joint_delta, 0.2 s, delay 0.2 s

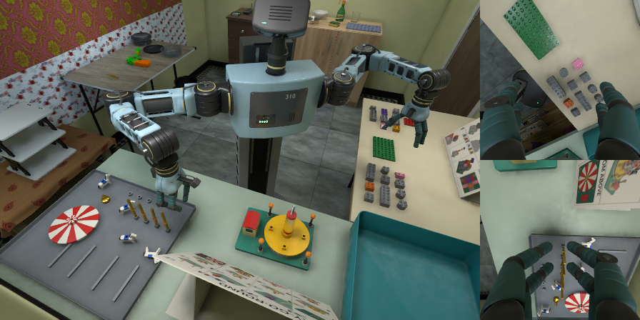R joints 86 92 -75 126 96 -98 64, 354 -362 968, 1 1 -100, 87 -48 0, 20, tips 18 -18 131, 19 18 131, -19 18 131, -19 -18 131. L joints 85 141 -75 131 -79 96 13, 169 505 977, 0 -1 -100, 92 39 0, 112, tips 19 66 131, 19 -66 131, -19 -66 131, -19 66 131. Torso joints 648. Base. Camera 838 -254 1575, -72 12 -69, 16 99 1

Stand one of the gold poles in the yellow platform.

R447574457488452580431499i500500500m500500500r500500500 L500500500500499500500500t500500500r500500500 B500500500
